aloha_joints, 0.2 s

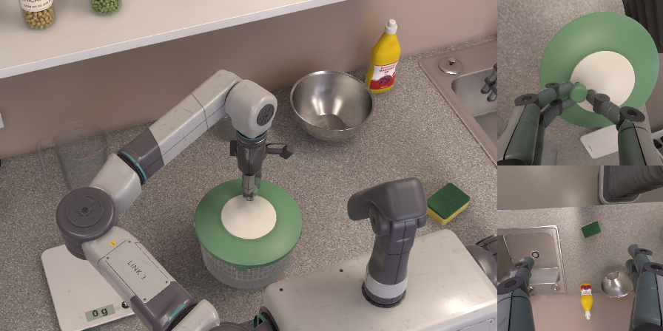R joints 22 127 -2 92 -53 104 91, 373 -489 412, 0 0 -100, 0 100 0, 126, tips 0 -75 146, 12 74 147, -12 74 147. L joints 102 29 -85 94 -81 98 -142, 466 43 191, -5 0 -100, -89 46 4, 14, tips 0 15 145, 12 -17 147, -12 -13 146. Torso joints 280. Camera -524 485 1531, 60 -26 -76, -36 -93 3
[1.774, 0.504, -1.488, 1.632, -1.418, 1.717, -2.473, 0.11, 0.000, 0.015, 0.145, 0.012, -0.017, 0.147, -0.012, -0.013, 0.146, 0.381, 2.214, -0.028, 1.604, -0.924, 1.816, 1.582, 1.00, 0.000, -0.075, 0.146, 0.012, 0.074, 0.147, -0.012, 0.074, 0.147, 0.280]

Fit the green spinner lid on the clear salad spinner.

[1.772, 0.505, -1.489, 1.634, -1.418, 1.717, -2.473, 0.11, 0.000, 0.016, 0.145, 0.012, -0.018, 0.147, -0.012, -0.014, 0.146, 0.382, 2.214, -0.029, 1.605, -0.925, 1.816, 1.583, 1.00, 0.000, -0.075, 0.146, 0.012, 0.074, 0.147, -0.012, 0.074, 0.147, 0.280]
